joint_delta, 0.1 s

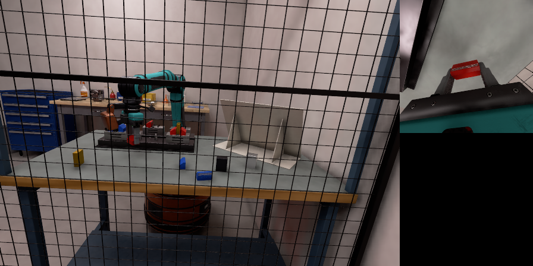R joints 23 11 85 0 83 34, 718 -284 90, 1 0 -100, 84 54 1, 56. Base. Camera 1563 -170 346, -95 20 -25, 19 98 6

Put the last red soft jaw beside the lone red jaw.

R503452546498506282490 B500500500
